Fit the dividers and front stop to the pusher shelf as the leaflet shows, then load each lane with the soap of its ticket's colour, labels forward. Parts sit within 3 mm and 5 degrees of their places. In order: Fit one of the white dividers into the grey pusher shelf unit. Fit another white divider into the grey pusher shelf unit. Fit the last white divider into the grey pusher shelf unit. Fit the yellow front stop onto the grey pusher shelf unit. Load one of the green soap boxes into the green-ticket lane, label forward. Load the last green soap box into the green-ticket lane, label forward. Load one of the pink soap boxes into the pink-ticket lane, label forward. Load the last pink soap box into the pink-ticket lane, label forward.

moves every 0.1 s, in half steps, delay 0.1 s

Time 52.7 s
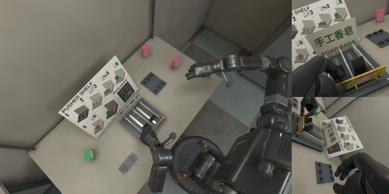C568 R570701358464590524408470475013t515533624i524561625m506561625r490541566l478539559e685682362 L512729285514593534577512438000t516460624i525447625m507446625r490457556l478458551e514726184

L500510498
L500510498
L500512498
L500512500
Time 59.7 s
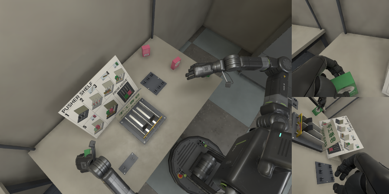C568 R570701358464590524408470475013t515533624i524561625m506561625r490541566l478539559e685682362 L426729252492594533597500525033t515479624i524431626m507430626r490460566l479461560e506712189

Lt500496500i500506500m500505500
Lt500501500i500501500
Lt501486497i499507498m499506497r500500499l500500499
Lt503472491i498513495m499512494r500500497l500500497
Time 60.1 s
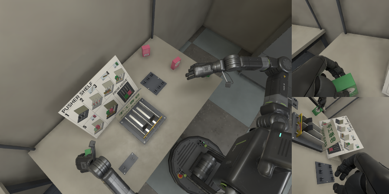C568 R570701358464590524408470475013t515533624i524561625m506561625r490541566l478539559e685682362 L426729251492594533597500525028t515478625i524435626m507435626r490460566l479461560e506712189

L508484502500502500500t504462485i497518493m499516492l501500497
L518458506500506500500t504464486r500500497
L544438516500514500500t504464486i497519493m499517493r500500497l501499497
L576438530500524500500
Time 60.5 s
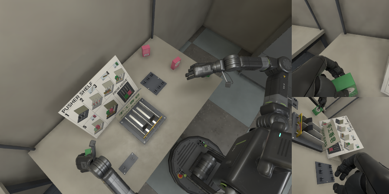C568 R570701358465590524408470475013t515533624i524561625m506561625r490541566l478539559e685682362 L427726252492594533597500524024t515475624i524436625m506436625r490460563l479461557e506712189

L598446540500530500500r500500497
L608450544500534500500r500500497l500500498e502496482
L610450544500534500500
L612450543500536500500
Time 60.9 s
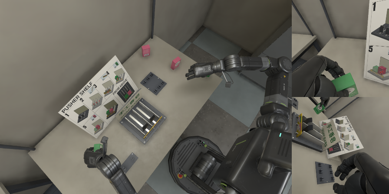C568 R570701358464590524408470475013t515533624i524561625m506561625r490541566l478539559e685682362 L443716259497594534600500507024t514475624i524436625m506436625r490460560l479460554e506711186

L608450544500534498500r500499498l500499498
L610450546500536498500
L610450546500536498500
L610450546500536500500r499499499l500499499
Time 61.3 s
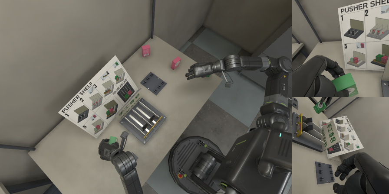C568 R570701358464590524408470475013t515533624i524561625m506561625r490541566l478539559e685682362 L464707267505594533599500484024t514475624i524436625m506436625r491459557l479459552e506710187

L610450544500534500500
L610450546500534500500e488472534
L612458545500536498500r500498499e488466528
L610474546500538498500e490466520
